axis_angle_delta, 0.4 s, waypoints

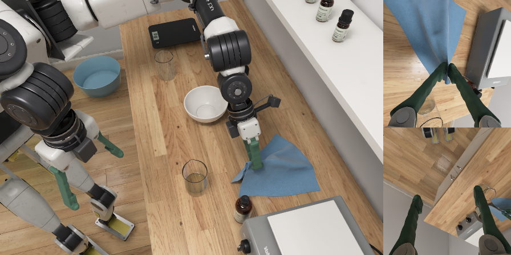R 433 17 274, 0 0 -100, 0 100 0, 124. L 685 316 94, 41 -16 -90, 64 -65 41, 2. Camera 792 -105 828, -36 48 -80, 85 53 -6

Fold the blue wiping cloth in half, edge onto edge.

right position: 0.0 0.0 0.0; rotation: -0.73 -0.68 0.01 0.1
left position: -1.3 -3.3 2.6; rotation: -0.87 -0.26 -0.43 9.1; gripper: 0.0
